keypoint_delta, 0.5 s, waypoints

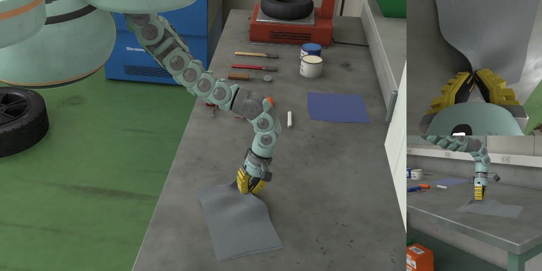R 136 907 1098, -26 96 -8, -92 -27 -27, 2. Camera 939, 0 55 84, 100 -1 0

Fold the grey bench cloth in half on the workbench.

R499500499531508508470491490
